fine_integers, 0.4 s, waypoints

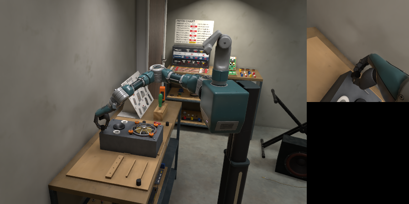R 638 -200 162, 2 -6 -100, 99 -14 3, 16, tips 16 29 124, 24 59 125, 7 61 126, -10 43 56, -22 42 51. Base. Camera 469 1100 836, -9 -92 -37, -100 8 2
63815,-19962,16161,23343,20188,-340,1575,1568,2925,12435,2374,5901,12527,664,6098,12562,-1003,4330,5568,-2183,4178,5053,0,0,0

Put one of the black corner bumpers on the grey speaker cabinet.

63865,-20023,15163,23347,20182,-351,77,1659,4536,11946,2245,5283,12313,610,5244,12211,-995,4288,5573,-2145,4178,5048,1,9,-1
